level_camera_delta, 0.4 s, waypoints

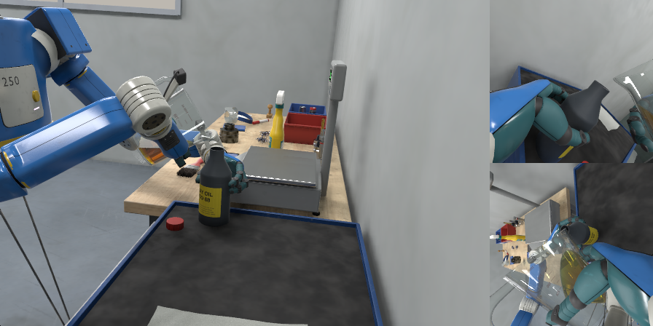R -155 225 893, -33 8 94, 53 84 12, 96, tips 15 -15 121, 20 109 121, 4 105 126. L -44 338 913, -33 20 -92, -94 0 34, 65, tips 15 -7 124, 21 -86 125, 4 -88 125. Camera 433, 2 30 95, 100 -6 0

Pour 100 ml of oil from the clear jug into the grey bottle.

R504497501503501510496t499518503i500480504m500481501 L500500500500500500485t502466495i499522498m500512499
